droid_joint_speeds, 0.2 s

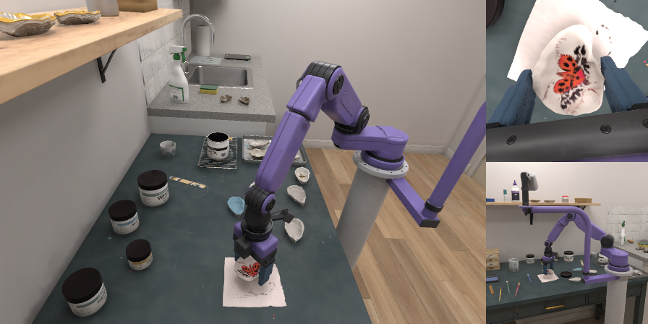R joints 0 -49 54 92 0 34 7, 415 317 48, 0 0 -100, -67 74 0, 74. Camera 471 735 618, -3 -84 -54, -100 0 6

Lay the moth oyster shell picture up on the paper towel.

[-0.01, 0.01, 0.10, -0.02, 0.00, -0.07, 0.01, 0.29]
